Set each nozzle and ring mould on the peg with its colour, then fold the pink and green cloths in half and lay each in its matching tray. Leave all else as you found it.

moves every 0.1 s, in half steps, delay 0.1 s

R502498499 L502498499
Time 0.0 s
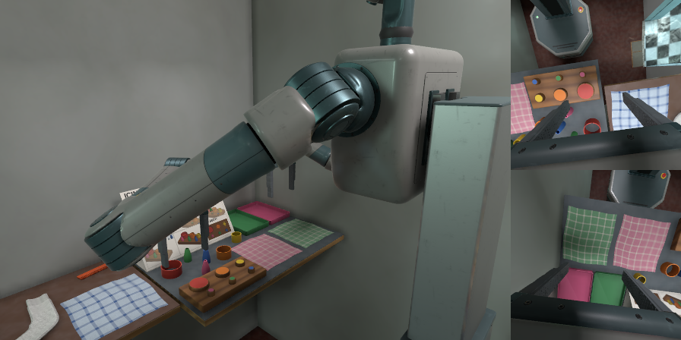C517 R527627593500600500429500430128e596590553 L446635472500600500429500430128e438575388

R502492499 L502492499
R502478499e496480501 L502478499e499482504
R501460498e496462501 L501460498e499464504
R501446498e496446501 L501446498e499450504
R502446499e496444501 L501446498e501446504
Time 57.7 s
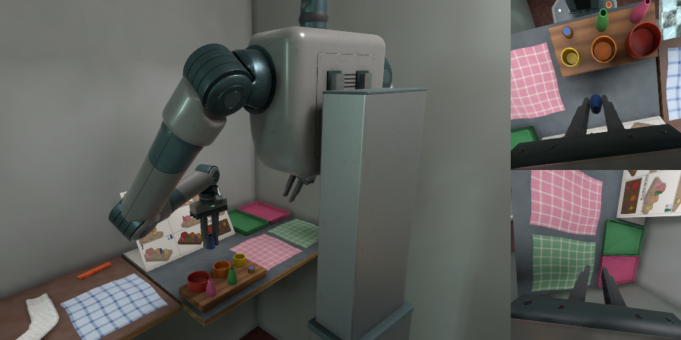C517 R534632588469590531439456566028e615603516 L459651521500600501421500439029e422589445

L567492452500548500500
L573496445500550500500
L578498440500550500500
L580498441498550499500e506504502
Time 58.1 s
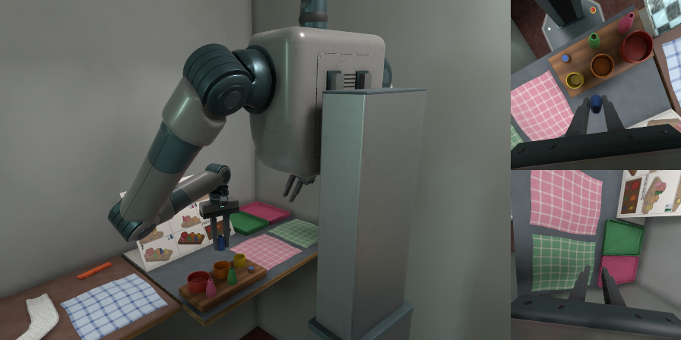C517 R534632589469590531439456566028e615603516 L471651514500600501407500463029e423590444

L580498441498548499500
L580498441498548499500
L580500443498548499500
L577502444500548500500
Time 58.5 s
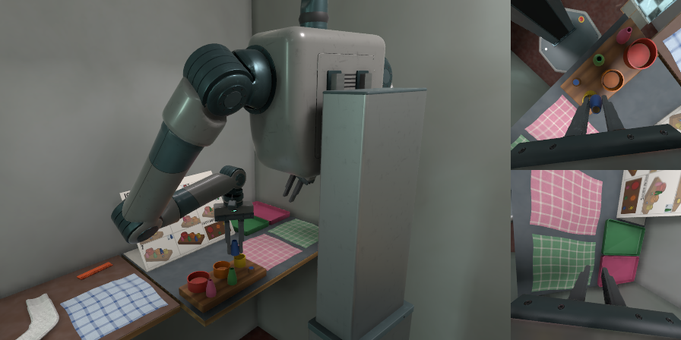C517 R534632589469590531439456566028e615603516 L483651505500600500401500489029e425591444

L567514450500542500500
L555526457500534500500
L537532471501522498500
L519530482
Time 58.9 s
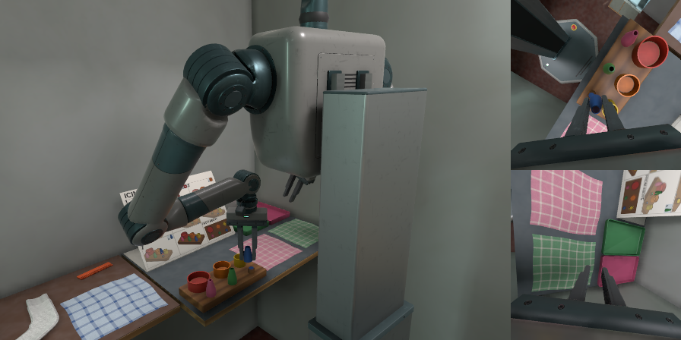C517 R534632589469590531439456566028e614603516 L492653498499600500400499509029e427593445

L508520492
hold
L501504498500500500500
L499500498
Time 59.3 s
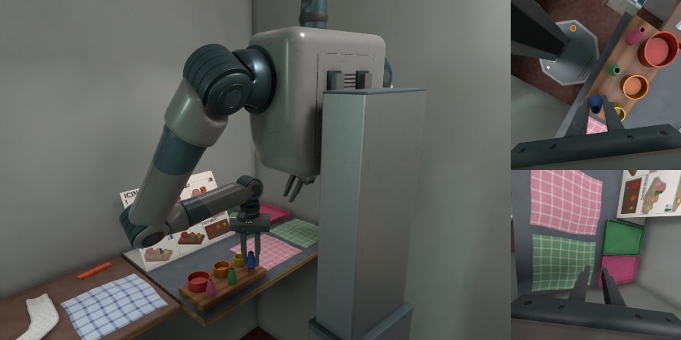C517 R534632589469590531439456566028e614603516 L494657497500600500401500512029e428594443

hold
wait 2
L501508498
L501516498
L501524496
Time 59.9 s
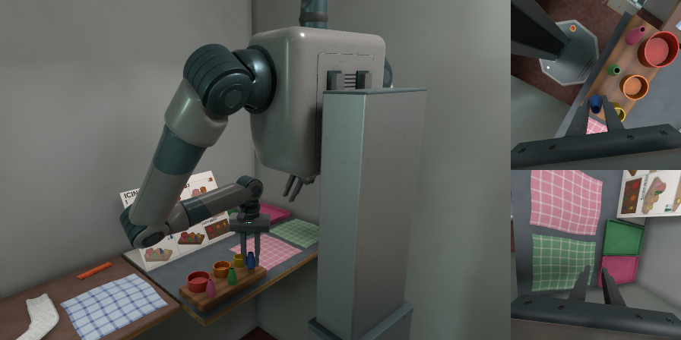C517 R534632589469590531439456566028e614603516 L494658497500600500401500512029e429595443

L501526496
L501524496
L499518498
hold
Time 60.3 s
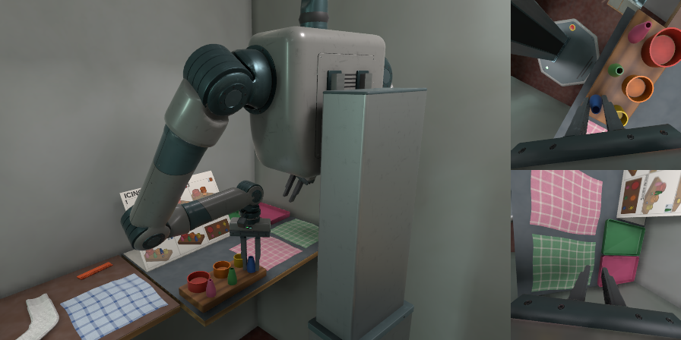C517 R534632589469590531439456566028e614603516 L494662497500600500401500512029e429595442

hold
hold
hold
R504512470495500495500 L501500498500500500515
R508528438489500489500 L501494498
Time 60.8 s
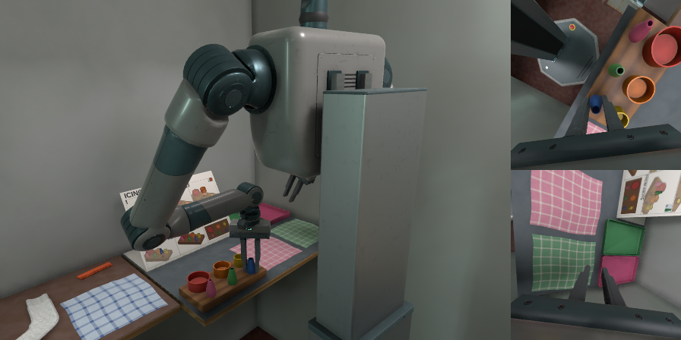C517 R534632588470590531439457566028e614603516 L494662497500600500401500512038e429595442

R512544404480500480500 L501468496e492490512
R513554381477500477500 L501438498
R515560369474500474500 L505416503500506500500
R519564362472500472500 L511412511500514500500
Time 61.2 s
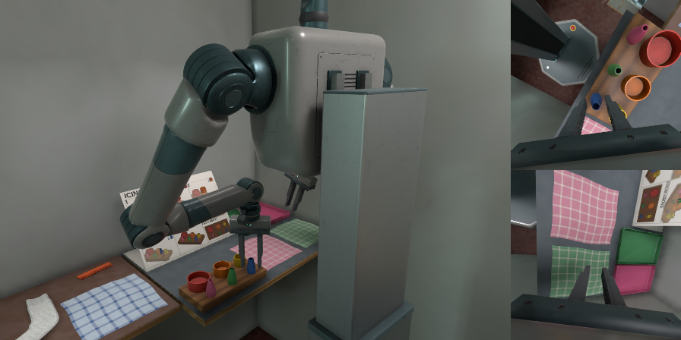C517 R536641571480596520435472570028e613605510 L494655497500600500401500512044e428594444

R519564362472500472500 L521434522500528500500
R518564366472500472500e480516457 L527462530500538500496
R517568384475500477500e486512461 L532484536499546502500
R511568412482500483500 L535492539499548502500
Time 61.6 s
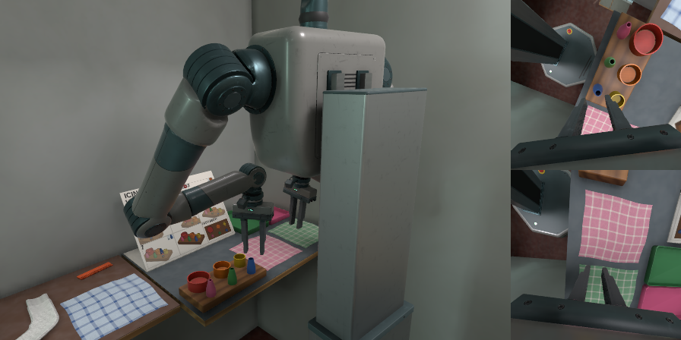C517 R539652550495600505432492573028e611608502 L498647502500600500405500530040e429590453

R509558444489500489500 L537496541500548500496
R504542470 L537498541500548500500
R502524486 L537498541500550500496
L535502539500550500500
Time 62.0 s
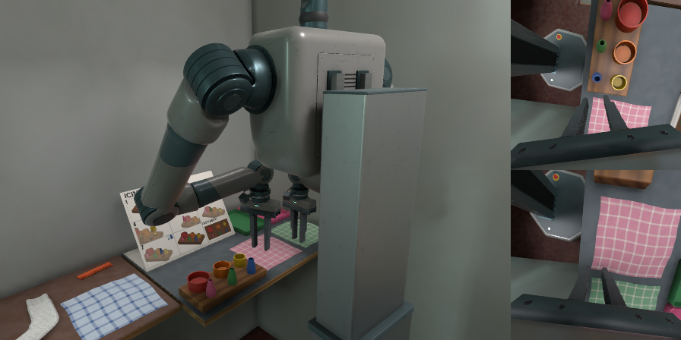C517 R540660544500600500432499573028e610609499 L504647509500600500416500555032e433587464

L532516536500544500496
L527536530501536498500
L518560519501524498500
L509572511
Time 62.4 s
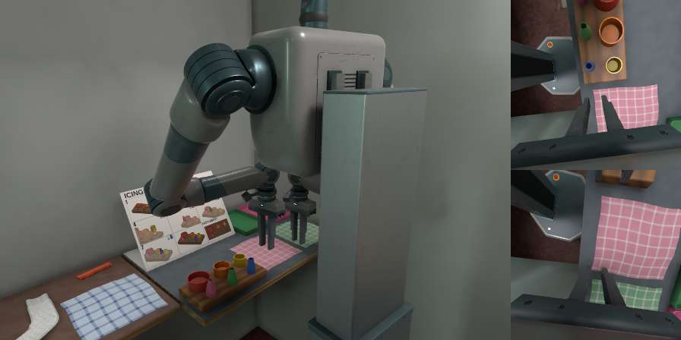C517 R540660543500600500432500573028e610609498 L508650514500600500429500570028e436585469

L503562503
L501540498
L499518498502500501500
L499506498
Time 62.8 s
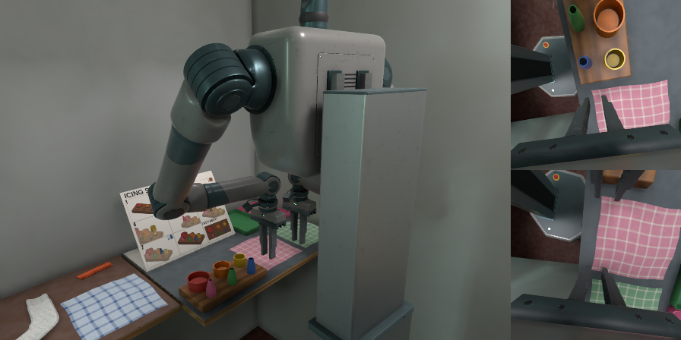C517 R540660543500600500432500573028e610609498 L509660515500600500432500573028e438587468

hold
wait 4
R499496496
hold
hold
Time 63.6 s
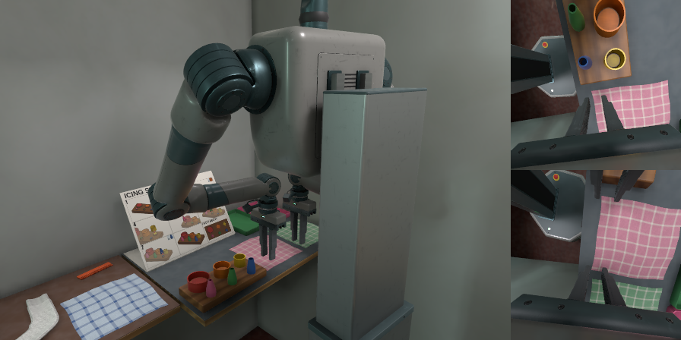C517 R540660543499600500432499573028e610609498 L509660515500600500432500573028e438587468

hold
hold
Re485506486
Re470512467
R499498498e455518451
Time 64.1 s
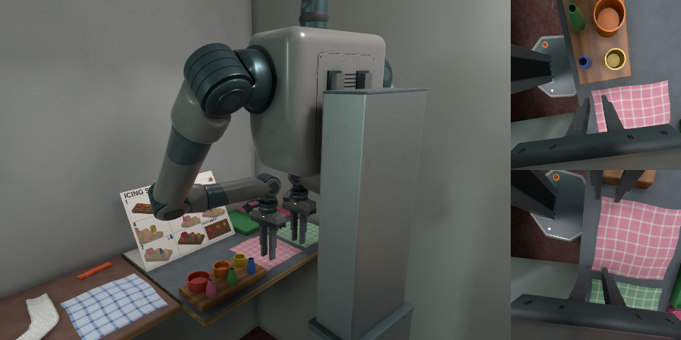C517 R539660543499600500432499573028e610609498 L509660515500600500432500573028e438587468

Re450518447
hold
Re475508477
hold
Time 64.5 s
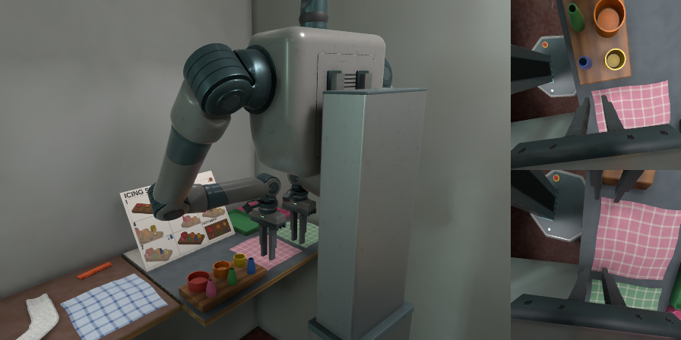C517 R539660543499600500432500573028e603612489 L509660515500600500432500573028e438587468

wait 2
R501498498
hold
R501502498 L501504498
R501524498 L501524498e502502499
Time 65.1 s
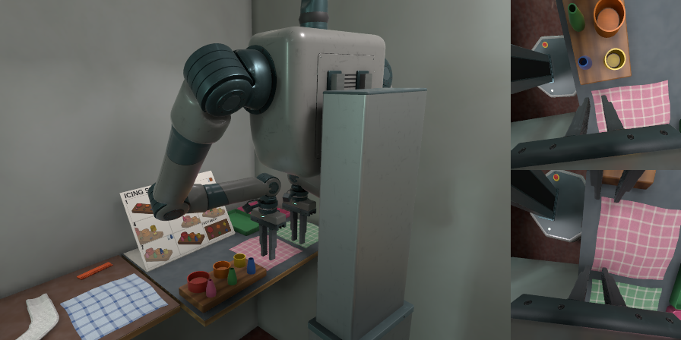C517 R539660543499600500432499573028e602612488 L509660515500600500432500573028e438587468

R501548498 L501548498e510508494
R501558498 L501558498
R501554498 L501556496
R501538498 L501540496
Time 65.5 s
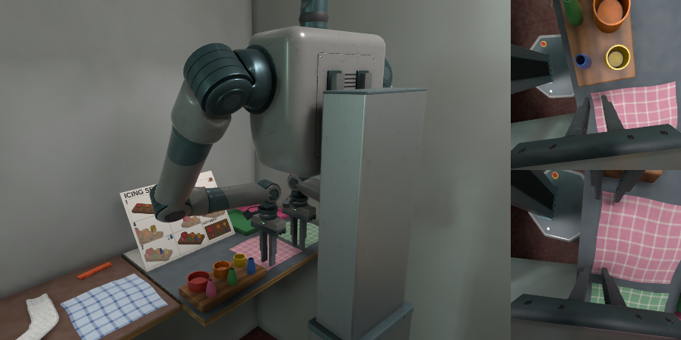C517 R540668543500600500432500573028e602612487 L509668515500600500432500573028e440589467

R501524498 L501524498
hold
hold
hold
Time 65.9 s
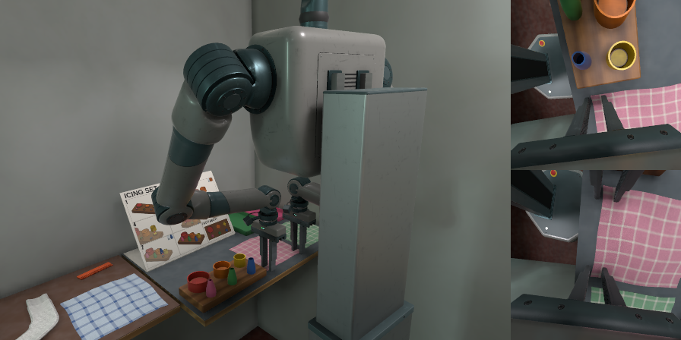C517 R540671543499600500432499573028e603612486 L509671515500600500432500573028e441589467

R501502498
R500504500
R495504503 L495504503
R492504508 L492504508
R486504513 L486504513
R483504516500500500473 L483504516500500500472
